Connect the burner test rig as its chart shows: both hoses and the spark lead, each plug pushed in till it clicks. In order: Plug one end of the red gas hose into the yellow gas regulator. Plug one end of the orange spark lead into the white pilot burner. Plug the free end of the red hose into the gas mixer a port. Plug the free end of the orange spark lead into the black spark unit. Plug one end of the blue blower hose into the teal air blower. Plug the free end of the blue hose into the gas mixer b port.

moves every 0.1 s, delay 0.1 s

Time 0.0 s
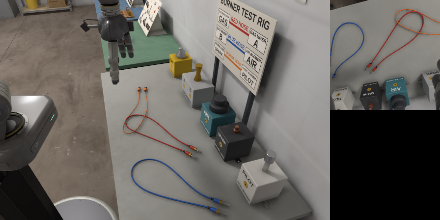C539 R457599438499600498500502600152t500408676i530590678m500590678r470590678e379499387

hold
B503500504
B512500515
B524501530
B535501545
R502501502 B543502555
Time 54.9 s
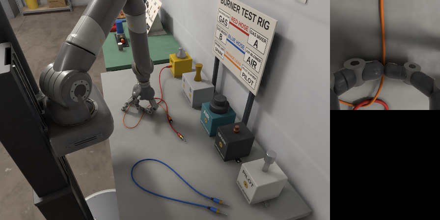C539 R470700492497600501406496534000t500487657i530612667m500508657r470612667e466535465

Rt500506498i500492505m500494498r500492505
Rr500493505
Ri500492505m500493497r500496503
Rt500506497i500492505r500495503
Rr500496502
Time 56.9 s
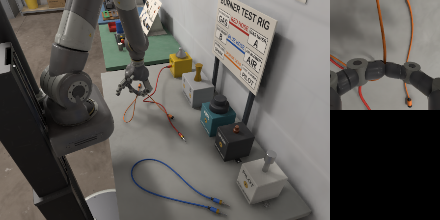C539 R462665491494600502406493534000t500489658i530596676m500508659r470600674e453511440

R487456497t500519486m500473480r500498501
R487455497r500498501
R488456497r500498501
R489460497
R491467498
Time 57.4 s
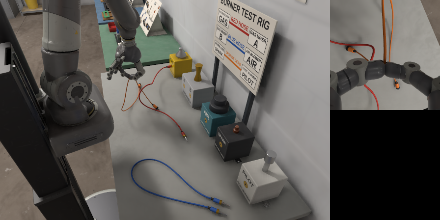C539 R455641489494600502406493534000t500489658i530595676m500508659r470595676e437501422

R493476500
R497487501
hold
R500500500
hold
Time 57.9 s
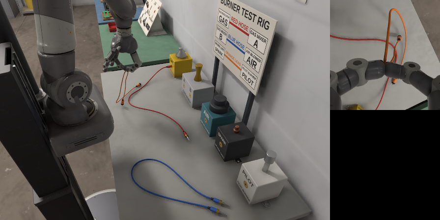C539 R453635489493600502406493534000t500489658i530595676m500508659r470595676e433500418

hold
hold
hold
hold
hold
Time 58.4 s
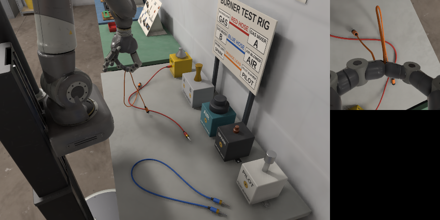C539 R453635489493600502406493534000t500489658i530595676m500508659r470595676e433500418

hold
hold
hold
hold
hold
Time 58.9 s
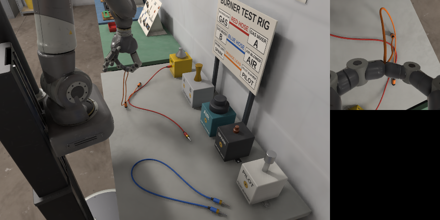C539 R453635489493600502406493534000t500489658i530595676m500508659r470595676e433500418

hold
hold
hold
hold
hold
